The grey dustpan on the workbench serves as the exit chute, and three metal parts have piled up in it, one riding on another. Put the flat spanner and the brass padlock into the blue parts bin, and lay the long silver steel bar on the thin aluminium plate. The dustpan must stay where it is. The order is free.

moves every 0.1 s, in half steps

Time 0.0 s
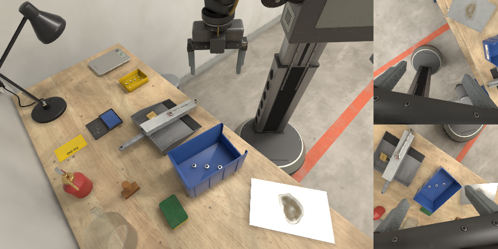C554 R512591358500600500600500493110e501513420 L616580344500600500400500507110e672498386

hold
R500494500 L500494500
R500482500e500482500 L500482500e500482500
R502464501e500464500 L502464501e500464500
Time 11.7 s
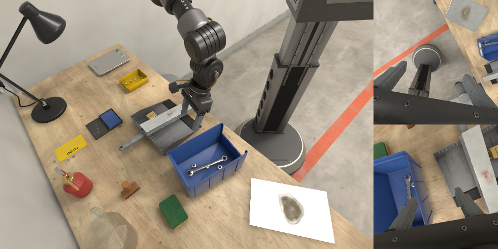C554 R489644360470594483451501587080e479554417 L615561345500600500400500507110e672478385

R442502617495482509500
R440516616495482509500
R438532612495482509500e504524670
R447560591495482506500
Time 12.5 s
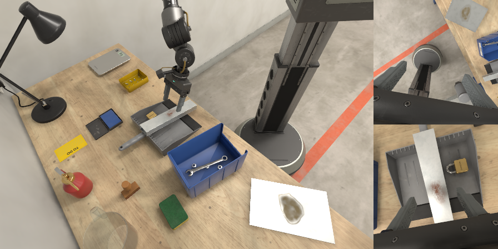C554 R471661392466590471435500576080e477559460 L615560345500600500400500507110e672478385

hold
hold
hold
hold
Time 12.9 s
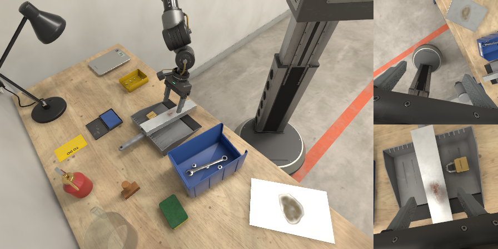C554 R471662392466589471435500576080e476558458 L615560345500600500400500507110e672478385

hold
R497516495500500500496
R493534489
R487548484
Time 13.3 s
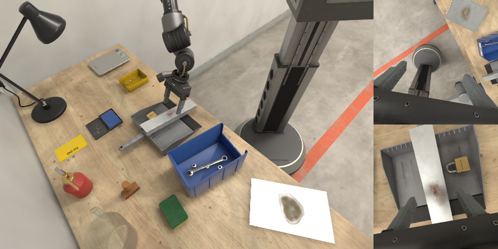C554 R470665391466590471435500576076e476558455 L616560345500600500400500507110e672478385

R485550483
R487544487
R492532494e500512472
R494520498
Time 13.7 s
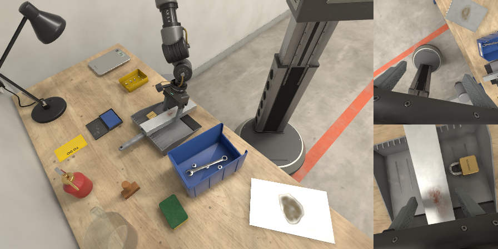C554 R468674389466590471435500576076e475560445 L615560344500600500400500507110e672478385

R496514499500500500464
R498508499
R500504500
hold
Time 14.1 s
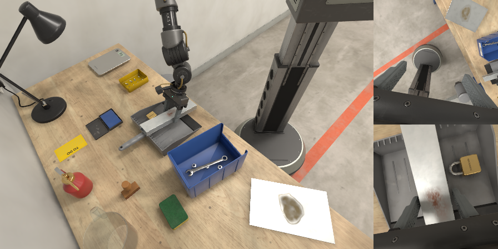C554 R467676388466590471435500576056e475561443 L615560345500600500400500507110e672478386

hold
hold
R500496500
R501480498
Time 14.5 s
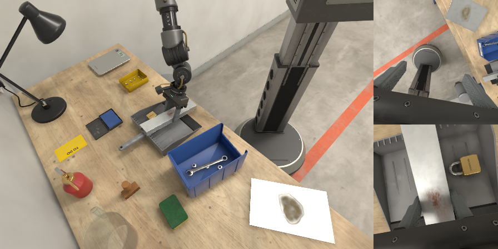C554 R467676388466590471435500576052e475561443 L615560344500600500400500507110e672478386

R503460500500498500500
R508432496503494497500e500480551
R514410496505488494500e503472554 Le500496497
R519382489508482491500
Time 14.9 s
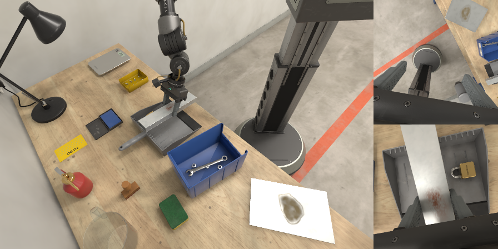C554 R468663388472592472430500572052e476558452 L615560344500600500400500507110e672478385

R524370486510478490500
R536372465509472492500
R552390445511464493500
R576428422507458495500
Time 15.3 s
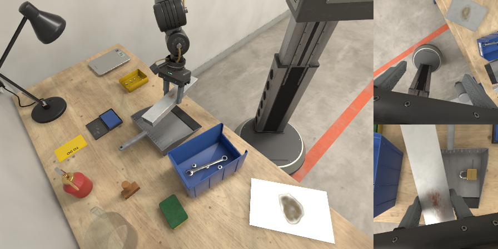C554 R476640381483595474417500555052e476554456 L615560345500600500400500507110e672478385

R592466408504458498500 L503500497
R604492399503456500500
R604498399500456500500
R603498403500456500500
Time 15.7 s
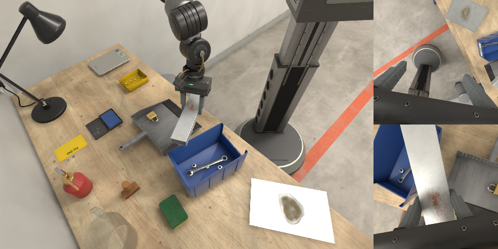C554 R496639361492596472404500528052e476556436 L615560344500600500400500507110e672478385

R606496406500458500500
R605492405501458498500
R603490403500458500500e534504381
R598490404500458500500
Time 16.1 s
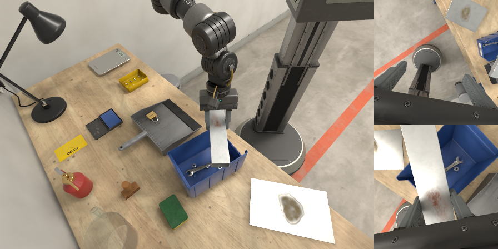C554 R517638343500596472400500499052e481558412 L615560344500600500400500507110e672478385

R596492406500458500500
R598490407500458500500e554496392
R602488408500456500500
R605490405500458500500
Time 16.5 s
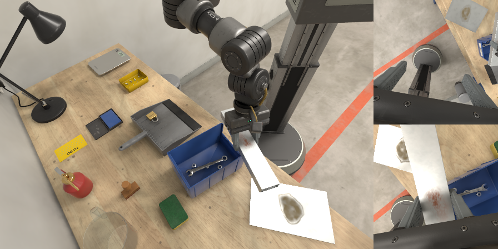C554 R537637324509596475405500469052e492558390 L615560344500600500400500507110e672479386

R606492400500458500500
R604496399499458502500
R603498401499458502500
R601498404500458500500
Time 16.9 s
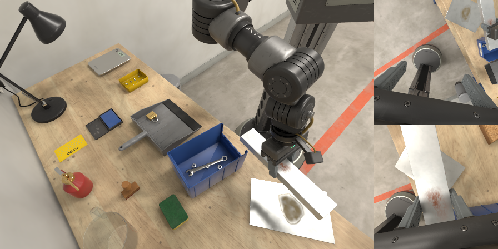C554 R558638304515597479418500442052e511558370 L615560344500600500400500507110e672479386

R594502412500460500500
R576526431499468502500
R552558455499480502500
R525582482497492500500
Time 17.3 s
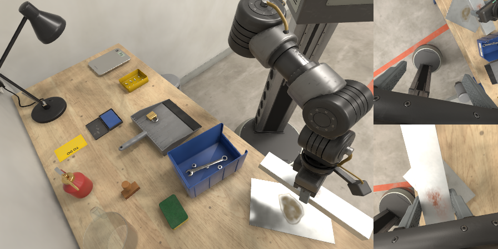C554 R572646291519597483432500427052e532561357 L616560344500600500400500507110e672479386

R508590496
R498594506
R495594506
R495580506
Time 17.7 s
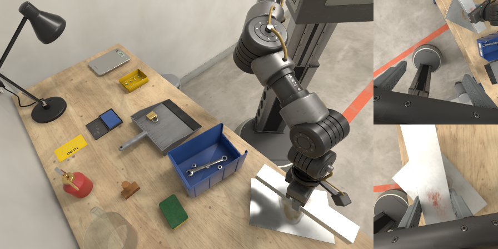C554 R573662291519596482432500427052e537572357 L615560344500600500400500507110e672479386

R498560506
R497530503
R499510504500500500500
hold
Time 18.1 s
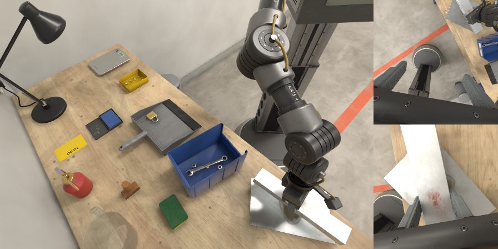C554 R573671292519597482432500427052e540578357 L616560344500600500400500507110e672479386

hold
hold
hold
hold
